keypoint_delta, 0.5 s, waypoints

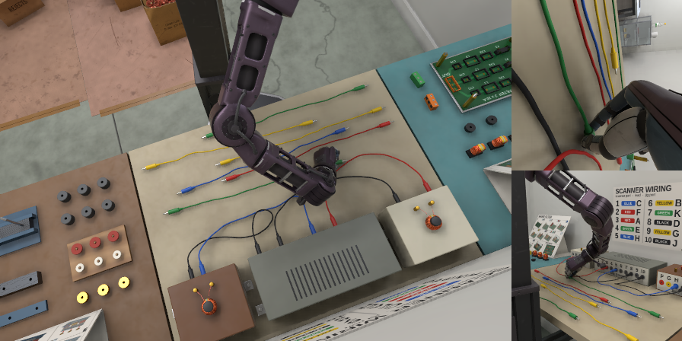R 174 953 380, 59 79 18, -29 0 96, 0, tips 12 31 105, 13 51 106, 6 37 57, -8 34 51, -18 33 46. Base. Camera 965, -5 93 36, 100 5 0

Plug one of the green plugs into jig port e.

R499480506500500488504500488t501505498i500494498m500501497r500501498l500501499 B500500500
